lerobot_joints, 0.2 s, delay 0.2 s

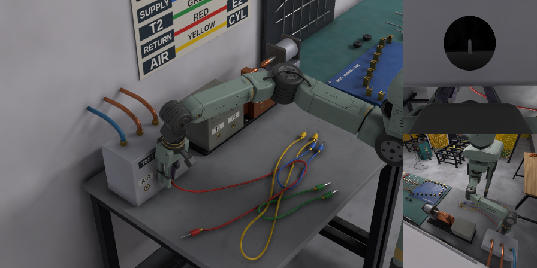R joints -6 104 -93 72 -87 90 -102, 732 411 863, 20 0 -98, -2 -100 0, 24. Torso joints 577. Base. Camera -281 1348 2048, 55 -58 -60, -75 -66 -4
{"j1.pos": -5.6, "j2.pos": 104.2, "j3.pos": -92.6, "j4.pos": 71.7, "j5.pos": -87.1, "j6.pos": 89.7, "j7.pos": -101.8, "grip.pos": 20, "t1.pos": 577.4, "forward.pos": 0.0, "left.pos": 0.0, "turn_left.pos": 0.0}

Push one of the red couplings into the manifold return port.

{"j1.pos": -4.9, "j2.pos": 104.4, "j3.pos": -93.0, "j4.pos": 74.5, "j5.pos": -88.4, "j6.pos": 88.7, "j7.pos": -100.1, "grip.pos": 20, "t1.pos": 577.4, "forward.pos": 0.0, "left.pos": 0.0, "turn_left.pos": 0.0}
